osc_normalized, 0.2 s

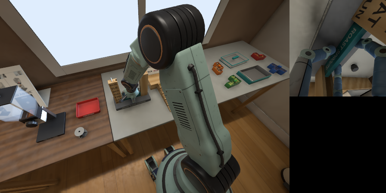R 484 68 48, 28 -3 -96, 96 -9 28, 51, tips 0 -13 146, 38 22 146, -38 22 146. Base. Camera 39 179 692, 52 -25 -82, -43 -90 0

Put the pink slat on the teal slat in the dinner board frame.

[0.000, 0.000, 0.000, 0.000, 0.000, 0.000, 0.29, 0.000, -0.001, 0.007, 0.000, 0.000, 0.000, 0.000, 0.000, 0.000, 0.000, 0.000, 0.000]
